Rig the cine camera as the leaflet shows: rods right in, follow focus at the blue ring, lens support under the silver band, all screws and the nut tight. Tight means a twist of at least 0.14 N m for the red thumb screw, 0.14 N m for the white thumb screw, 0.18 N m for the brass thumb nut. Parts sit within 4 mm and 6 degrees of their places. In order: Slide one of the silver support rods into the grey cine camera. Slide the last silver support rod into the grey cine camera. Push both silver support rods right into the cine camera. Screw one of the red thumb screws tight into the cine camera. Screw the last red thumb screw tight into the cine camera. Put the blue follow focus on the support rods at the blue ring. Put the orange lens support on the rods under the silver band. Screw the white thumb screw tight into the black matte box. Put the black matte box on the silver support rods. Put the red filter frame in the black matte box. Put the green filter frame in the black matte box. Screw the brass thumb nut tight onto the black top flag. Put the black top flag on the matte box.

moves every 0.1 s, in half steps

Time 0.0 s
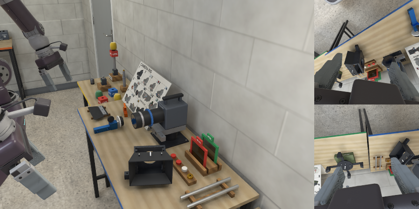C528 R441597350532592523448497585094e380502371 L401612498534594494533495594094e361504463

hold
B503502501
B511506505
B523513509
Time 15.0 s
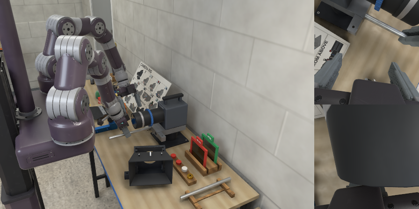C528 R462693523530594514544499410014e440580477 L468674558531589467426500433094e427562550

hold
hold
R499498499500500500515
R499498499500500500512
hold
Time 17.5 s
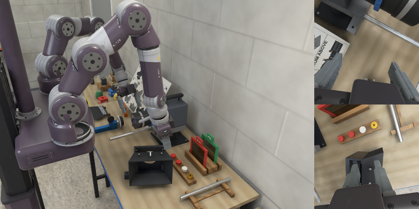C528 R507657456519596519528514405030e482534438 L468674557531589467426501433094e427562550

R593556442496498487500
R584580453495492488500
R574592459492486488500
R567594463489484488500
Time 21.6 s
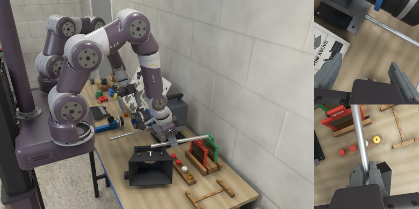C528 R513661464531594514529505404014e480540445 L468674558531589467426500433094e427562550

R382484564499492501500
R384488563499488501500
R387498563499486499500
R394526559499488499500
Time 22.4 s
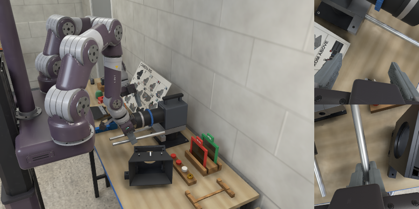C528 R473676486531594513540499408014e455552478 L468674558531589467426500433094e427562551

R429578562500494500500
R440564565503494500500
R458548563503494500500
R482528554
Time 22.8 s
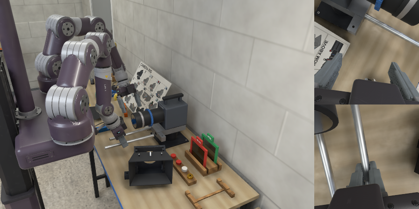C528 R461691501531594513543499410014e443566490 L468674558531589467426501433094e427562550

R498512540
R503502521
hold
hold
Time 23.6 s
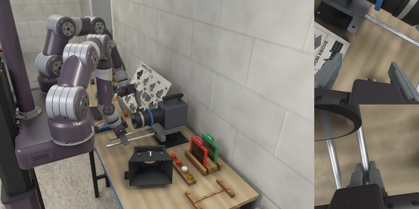C528 R462693506531594514544499410014e443569492 L468674558531589467426500433094e427562550

R509496498
hold
hold
hold
hold
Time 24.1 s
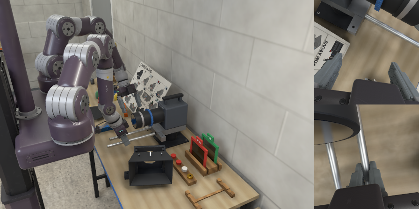C528 R463692506531594514544499410014e444569492 L468674558531589467426500433094e427562550

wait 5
R500496497
R501496499
R501496499
R503498500
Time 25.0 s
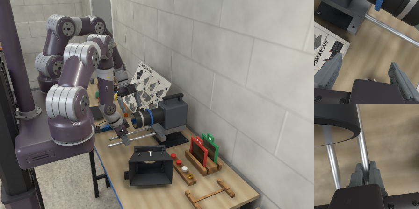C528 R464692506531594514544499410014e444569492 L468674558531589467426500433094e427562550

R506498500
R507496502
R510494502
R510496502
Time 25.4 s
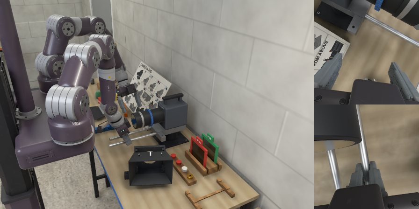C528 R465693507531594514544499410014e446569492 L468674558531589467426500433094e427562550

R510496502
R510496502
R510496505
R508496503
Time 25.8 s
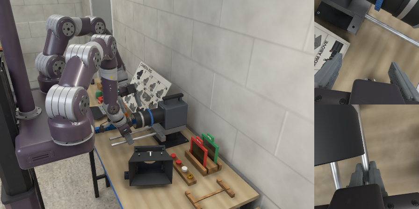C528 R467693508531594514544499410014e448569492 L468674558531589467426500433094e427562550

R510496502
R510496502
R510496502
R507496502
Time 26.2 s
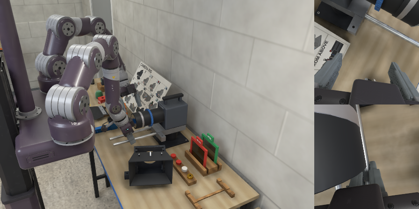C528 R470693509531594514544499410014e449569492 L468674558531589467426500433094e427562550

hold
hold
hold
R500498497500500500515
R500498497501500499512
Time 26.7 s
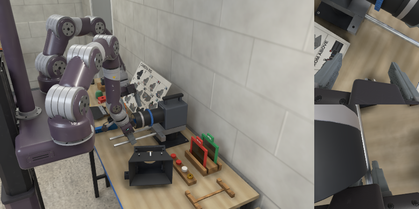C528 R470693509531594514544499410023e450569492 L468674558531589467426500433094e427562550

hold
hold
R497492497
R493478495
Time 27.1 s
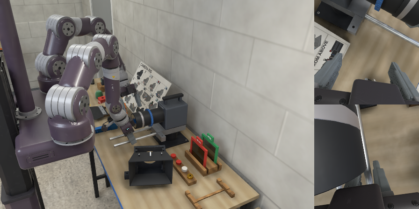C528 R470691509531594514544499410026e449569491 L468674558531589467426500433094e427562551

R476468492497500503500
R445470485495500510500
R419478479494500514500
R401486477491500517500
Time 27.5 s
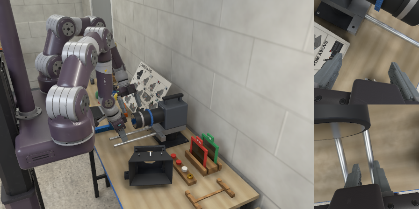C528 R457686506525596511544499410026e443562490 L468674558531589467426500433094e427562551

R398496477491500519524
R406510477491500519500
R431522481492500515500
R468534491
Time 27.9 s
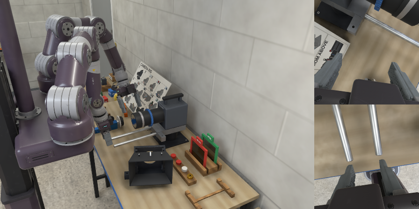C528 R440689503514599505544498410050e433561491 L468674558531589467426500433094e427562551

R500534500
R517520506
R525504510
R535496517
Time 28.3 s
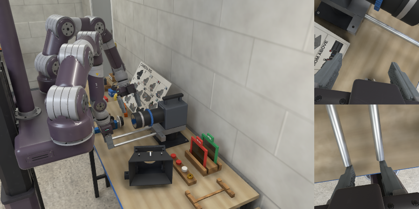C528 R443693503513599504544498410050e435566493 L467674557531589467426501433094e427562550

R546494526
R548496523
R555496531
R553498528
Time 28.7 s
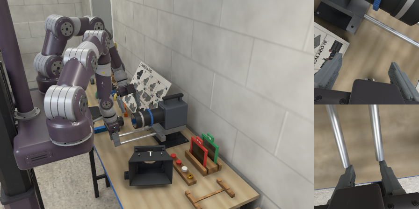C528 R449692506511599504545498411050e442566495 L467674557531589467426501433094e427562550

R541498525
hold
hold
R512500510
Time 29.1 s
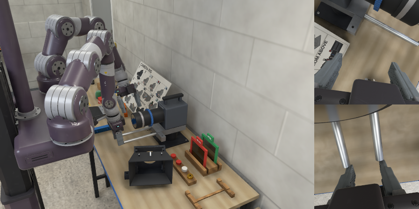C528 R453692508512599504545498411049e445566495 L467674557531589467426501433094e427562551

hold
R508500509
R498500504
R493500501
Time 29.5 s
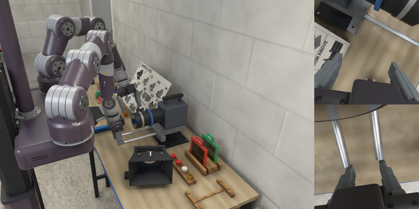C528 R453692508513599504544498410050e444566495 L468674557531589467426501433094e427562551

hold
hold
hold
hold
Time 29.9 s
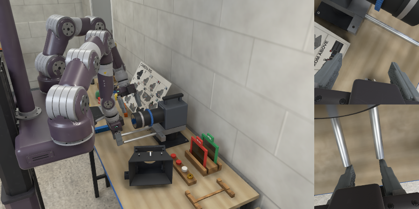C528 R452692508513599505544498410050e443566495 L468674558531589467426500433094e427562551

R501496501
R506496503
R510498505
R511498503
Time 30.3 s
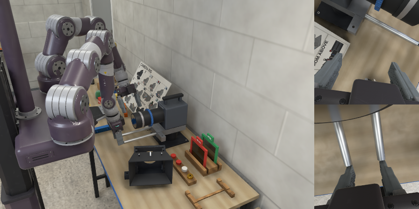C528 R453692509513599505544499410050e444566495 L468674558531589467426500433094e427562551

R513498505
R511498503
R511498506
R511498506
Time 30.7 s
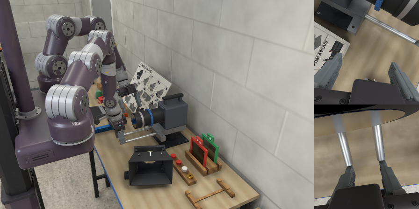C528 R455692510513599505544499410050e446566495 L468674558531589467426500433094e427562550

R511498503
R513498505503500500500
R499498499501500499500
hold
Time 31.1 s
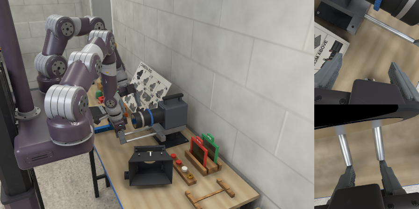C528 R455692510513599505544499410050e447566495 L467674557531589467426501433094e427562550

hold
hold
hold
hold
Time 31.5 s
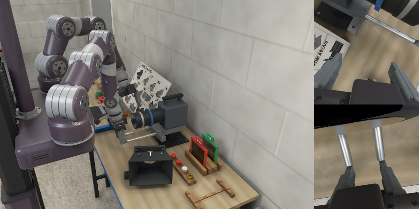C528 R456692511513599505543499410050e446566495 L468674558531589467426500433094e427562550

hold
R497496497 L499496496
R493482495 L501484486501498504500
R491466490501500499500 L503472473501494510500
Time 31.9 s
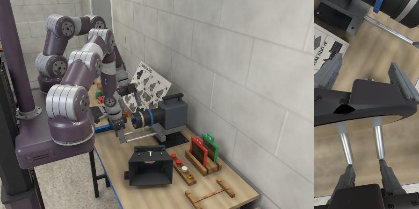C528 R455689511513599505543499410050e445564495 L468672556529590468427499432094e427560549

R510460475506500497500 L503458462502492511500
R533462462509500495500 L504450453504490513500
R550460451513500494500 L508446444504490516460
R571454441516498491500 L518440424505490517460
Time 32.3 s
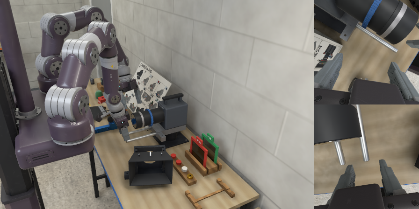C528 R463680503517598513544505410050e449556486 L470662546522593472433494426076e428550540

R585450430519498488488 L527440405508492517460
R593448423519500488500 L535452393511494515477
R593450421516502488500e551464405 L542468389511494512500
R593452421508502488500 L550488389511494509500
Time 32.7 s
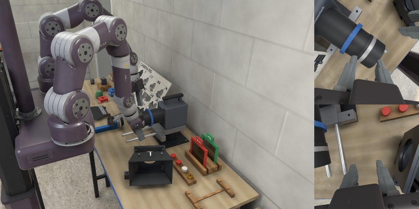C528 R483669488524593527545513412038e460548465 L478653523514597482438494422038e432539523

R592456416501504489500 L559508392508490506500
R592462411495506488500 L568526403507484502500
R593472407491508490500 L576544414507480499500
R591484404488508492500 L581564431506472497500
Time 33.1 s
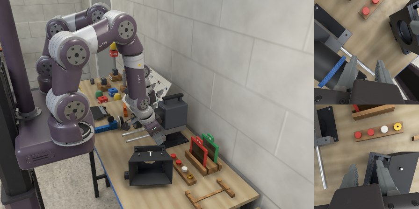C528 R502663469531592523543508410038e469542449 L493660503514599490449498414038e444544510

R589496402489506494500 L583578446503464494500
R587508399490504495500 L583586457502460490500
R584518402489502497500 L579586465501458489500
R579524417 L571580471498460489500
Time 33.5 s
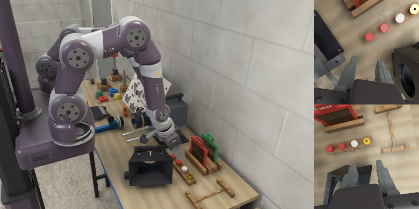C528 R520665450532593518542503409038e481544436 L510679494520598496476501403038e458561501

R571524435494498497500 L556572478498468489500
R553518457497496497500 L536554489498480491500
R535512476 L517536495
R516504491 L503518500
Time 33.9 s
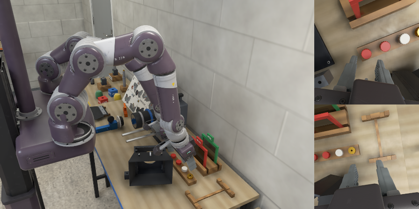C528 R530670442533593518544502410038e490549429 L517689491524597497488500401038e463575498

R503498497499500499500
hold
hold
L500498500
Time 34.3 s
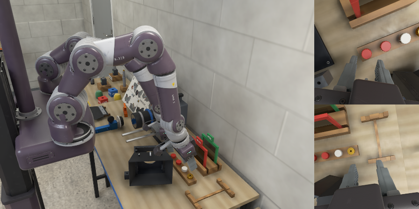C528 R530670442533593517544501410038e490549429 L517690491525597497488500401038e463576498

hold
R498498504
hold
hold
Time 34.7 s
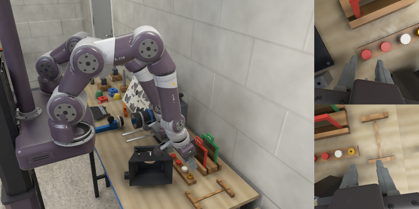C528 R531670442533593517544501410038e490549429 L517690491525597497488500401038e463576498

hold
L500516500500498500500
L506534500
L508548500
R497498503 L511550501
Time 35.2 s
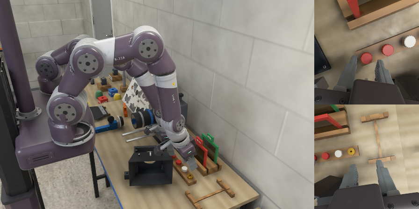C528 R531670442533593517544501410038e490549429 L519696491524597498489500401038e465582498

L507536499
L503520500
L500506500499500499500
hold
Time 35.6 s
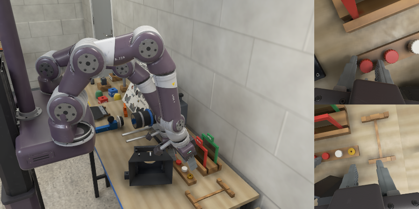C528 R530670442533593517544501410038e490549429 L520702491524597497489500401038e466589498

hold
hold
L497498500500500500478
hold
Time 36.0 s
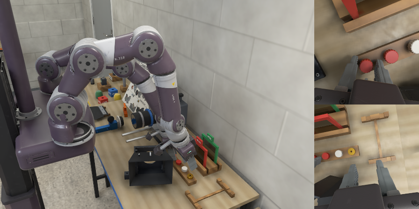C528 R530670442533593517544501410038e490549429 L520702491525597497489500401023e466588498

hold
hold
L499498501500500500491
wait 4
L496480501
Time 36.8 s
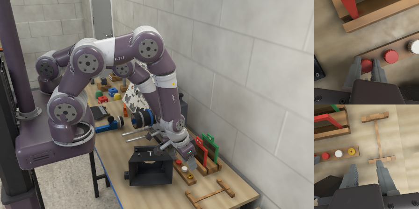C528 R530670442533593517544501410038e490549429 L520702491524597497489500401023e466589498

L494458503
L483434508500508500500
L467416514501518501500
L452398522501524501500
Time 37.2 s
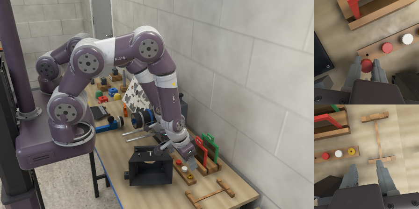C528 R531670442533593517544501410038e490549429 L518692492525597496485500401023e463575500

L442388526503528503500
L439384528503530503500
L438386530503530503500
R497502508497506500500 L434394544503528503500
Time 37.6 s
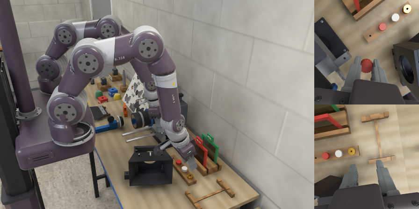C528 R530670442533593517544501410038e490549429 L505665498524597493462503407023e451551505

R493506520494514503500 L432404559501524504500
R486512532494520511500 L430426580498518504500
R480516543492526521500 L429452600498512504500
R475520550490530536500 L434476612498506504500
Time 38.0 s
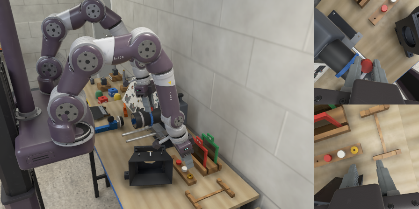C528 R528673448527596508530500405038e488552436 L491649515521597490450502414023e436537514

R469522561491534546500 L442496618497504506500
R465530578491542543500 L459528616497508503500
R468534592493550531500 L480556605499514501500
R471534599507554502500 L508584582501522499500
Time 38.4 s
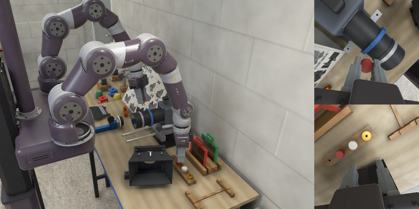C528 R522679464498600498500498400038e492560450 L483654539519597485444498417023e434542529

R482532593520552474500 L529598558503528497500
R489522562511538468500 L527582532503522497500
R493510534497524473500 L519554515503514497500
R496504520491518476500 L515542508503510497500
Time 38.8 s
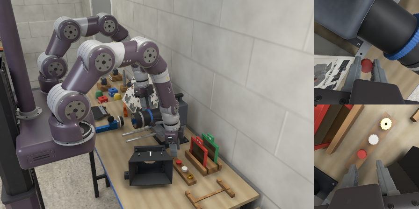C528 R519684479516599500471505404038e484565460 L489671548516597483431499427023e443558537

R498504515488518475500 L515540508503508497500
R501508518484520477500 L511540506501506499500
R502514520483520478500 L504536504
R504524513489516485500 L501522501
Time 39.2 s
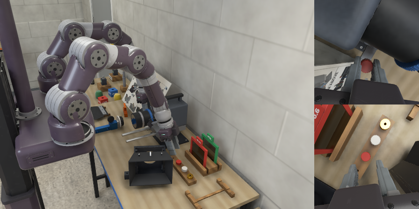C528 R519687483531594485459500409038e475573465 L491680549516597483428500431023e446566539

R504526504497510494500
R501518499
hold
hold
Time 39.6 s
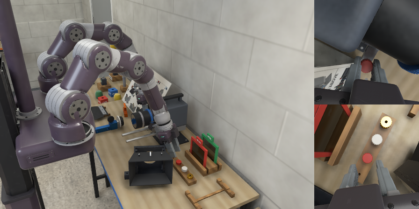C528 R520691483533593482455499411038e475578467 L491681549516597483428500431023e447566540

hold
hold
hold
hold
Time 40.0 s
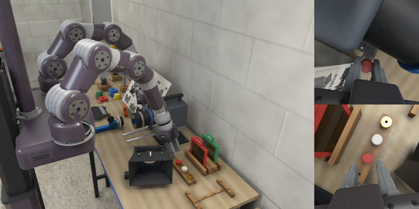C528 R520691483533593483455499411038e475578467 L491681549516597483428500431023e447566540

R499498496
hold
hold
R500500497
R506514495
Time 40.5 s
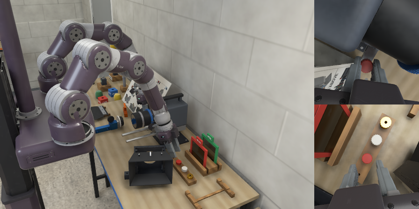C528 R520691483533593483455499411038e475578466 L491681549516597483428500431023e447566540

R510530491
R513544488500502503500
R516546488
R513534491
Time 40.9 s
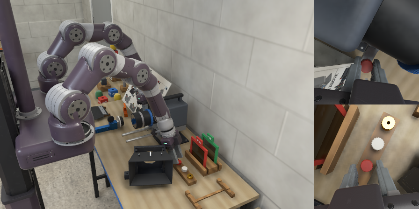C528 R523698481531593482454498411038e479586466 L491681549516597483428500431023e447566540

R506520495
hold
hold
hold
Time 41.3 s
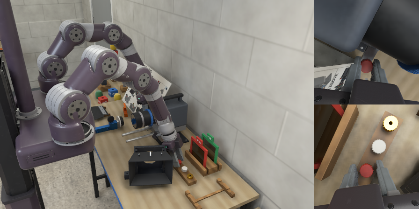C528 R524702480532593482454499411038e479589466 L491681549516597483428500431023e447566540

hold
R500498497500500500478 L499498499
hold
hold
